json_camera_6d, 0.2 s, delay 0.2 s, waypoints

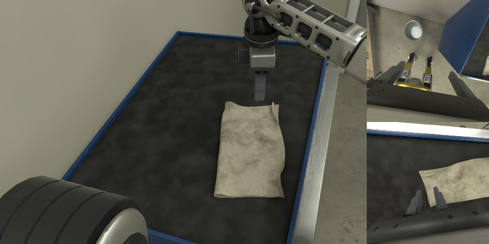R 168 -71 801, 9 76 65, -10 65 -75, 29. L -29 214 305, 12 74 67, 37 -66 66, 110. Camera 557, -12 -74 -66
{"right": {"position": [0.168, -0.071, 0.801], "rotation": [0.990, -0.005, -0.137, -0.101, 0.654, -0.750], "gripper": 0.029}, "left": {"position": [-0.029, 0.214, 0.305], "rotation": [-0.922, -0.167, 0.348, 0.368, -0.655, 0.660], "gripper": 0.110}}

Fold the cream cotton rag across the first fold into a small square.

{"right": {"position": [0.165, -0.067, 0.810], "rotation": [0.981, 0.022, -0.192, -0.159, 0.656, -0.738], "gripper": 0.029}, "left": {"position": [-0.029, 0.214, 0.305], "rotation": [-0.922, -0.167, 0.349, 0.368, -0.655, 0.660], "gripper": 0.110}}
